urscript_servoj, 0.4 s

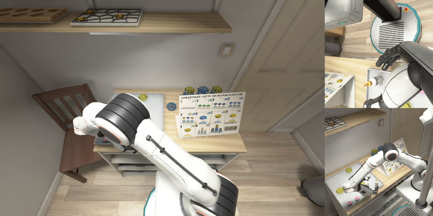R joints -61 46 89 -54 106 -111, 379 288 137, 51 -80 -31, -67 -15 -72, 98, tips 21 7 177, 34 126 178, 9 126 178, -14 57 94, -30 55 84. Torso joints 586. Base. Head 0 50. Camera 17 159 828, 64 0 -77, 0 -100 0
servoj([-1.0676, 0.8093, 1.5605, -0.9486, 1.8443, -1.9350])
rq_move(72)
set_thumb([0.021, 0.007, 0.177])
set_index([0.034, 0.126, 0.178])
set_middle([0.009, 0.126, 0.178])
set_ring([-0.014, 0.057, 0.094])
set_little([-0.030, 0.055, 0.084])
set_torso([0.586])
set_base([0.000, 0.000, 0.0000])
set_head([-0.0012, 0.8808])

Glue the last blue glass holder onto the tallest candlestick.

servoj([-0.9808, 0.7678, 1.5068, -0.8673, 1.7576, -1.7539])
set_ring([-0.014, 0.058, 0.093])
set_little([-0.030, 0.055, 0.085])
